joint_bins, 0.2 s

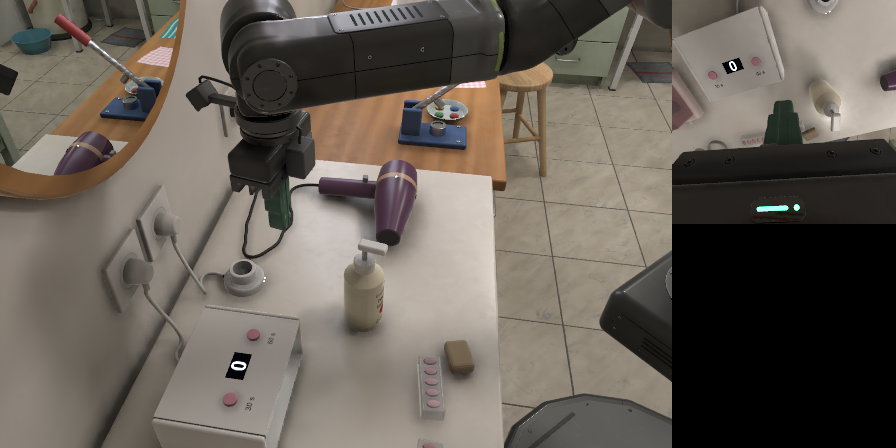R joints -65 49 44 0 87 32, 392 564 260, 0 0 -100, 55 -84 0, 0. Torso joints 456. Camera -81 803 703, 63 -43 -65, -57 -82 -1

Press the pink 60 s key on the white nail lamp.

124 140 118 128 128 120 1 128
